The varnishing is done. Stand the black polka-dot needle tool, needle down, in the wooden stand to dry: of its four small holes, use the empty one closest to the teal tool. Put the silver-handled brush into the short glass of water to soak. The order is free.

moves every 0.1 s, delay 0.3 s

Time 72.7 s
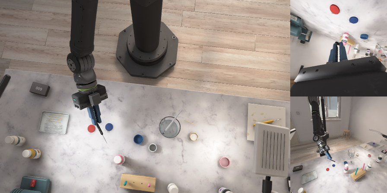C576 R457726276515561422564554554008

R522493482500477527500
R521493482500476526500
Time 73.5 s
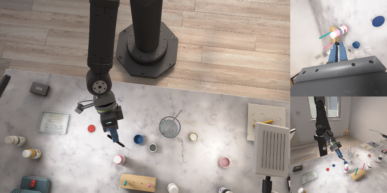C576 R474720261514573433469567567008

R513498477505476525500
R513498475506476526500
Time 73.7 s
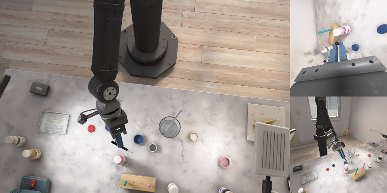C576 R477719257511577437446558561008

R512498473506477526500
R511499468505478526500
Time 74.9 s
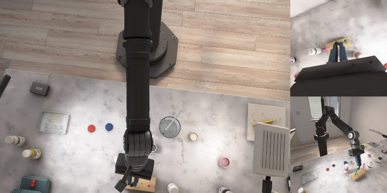C576 R487720227489584446402499519008

hold
R500501501
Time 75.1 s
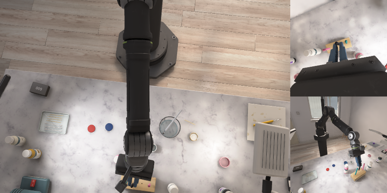C576 R487721226489583446402499519008

R500503502
R500505501
R500505500
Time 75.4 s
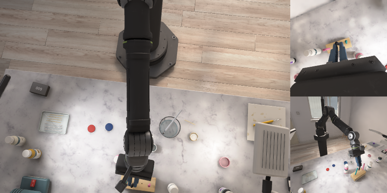C576 R487721226489583446402499519008

R500505500
R500505500
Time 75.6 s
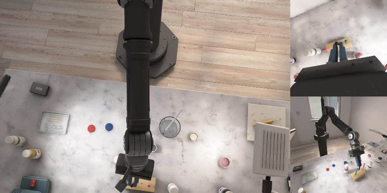C576 R487721227489583446402499519008

R500506500
R500506500
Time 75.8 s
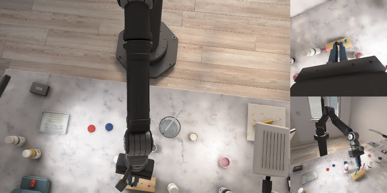C576 R487723227489583446402499519008

R500506500
R500506500
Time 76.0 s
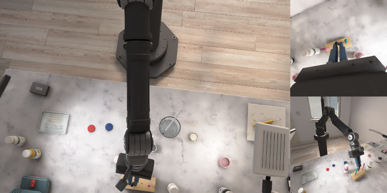C576 R487724227489583446402499519008

R500506500
R500506500
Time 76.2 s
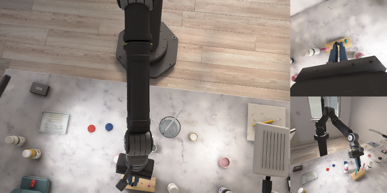C576 R487725227489583446402499519008

R500506500
R500506500
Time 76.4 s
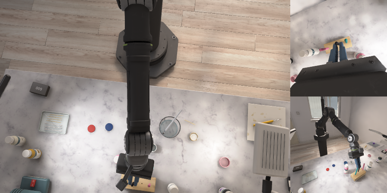C576 R487726227489583446402499519008

R500506500
R500506500
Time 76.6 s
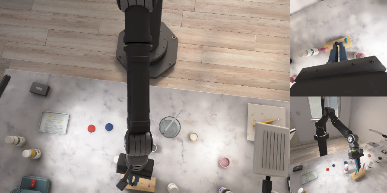C576 R487728227489583446402499519008

R500504500
hold
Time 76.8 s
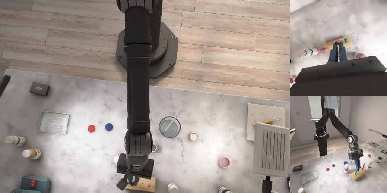C576 R487729227489583446402499519008

hold
R500500500500500500514
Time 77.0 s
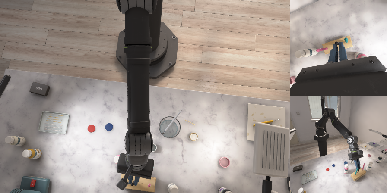C576 R487730227489583446402499519008

R500500500500500500509
hold
hold
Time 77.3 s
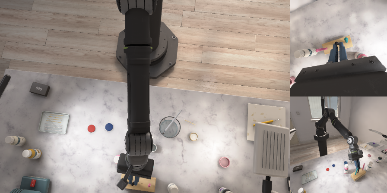C576 R487730227489583446402499519008

hold
hold
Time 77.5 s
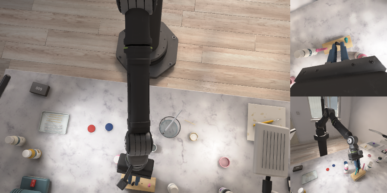C576 R487730227489583446402499519022

R500500501
R501495502
R501488505
R503477509
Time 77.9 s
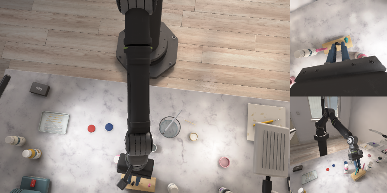C576 R487730227489583446402499519017

R504467513500500500540
R509458513500500500540
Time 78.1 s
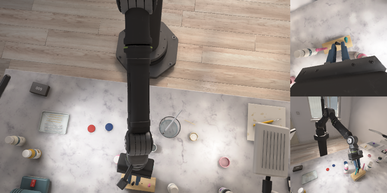C576 R487730227489583446402499519017

R512454511501500500540
R513459508501500500540
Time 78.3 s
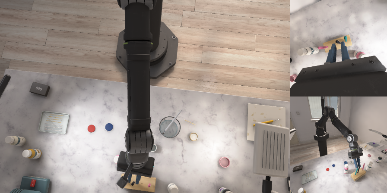C576 R488724229489583446402499519017

R511467505500500500540
R509479502500500500540
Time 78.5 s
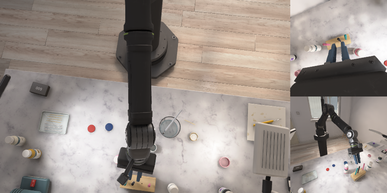C576 R490714232489583445402499519017

R506487501500500500540
R503493500500500500540
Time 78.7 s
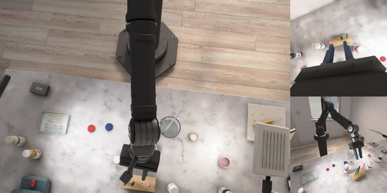C576 R493706234489583446402499519053

R500498500500500500530
hold
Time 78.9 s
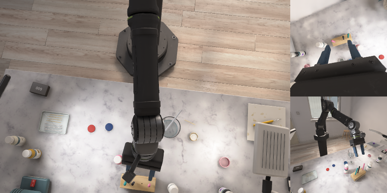C576 R494702234489583446402499519069

hold
hold
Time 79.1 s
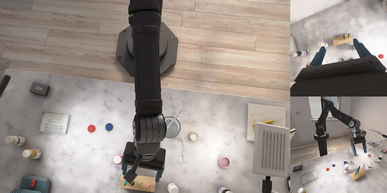C576 R495701234489583446402499519108

R500500500
hold
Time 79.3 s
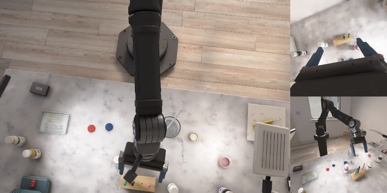C576 R495701234489583446402499519110

hold
hold
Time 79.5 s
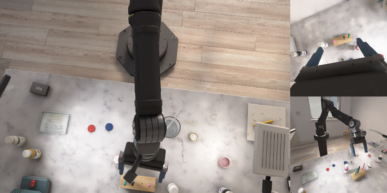C576 R495701234489583446402499519110

hold
hold
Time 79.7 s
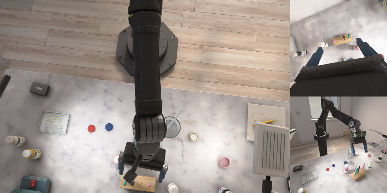C576 R495701234489583446402499519110

hold
hold
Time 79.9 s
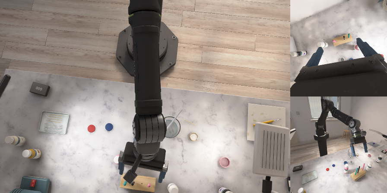C576 R495701234489583446402499519110

done
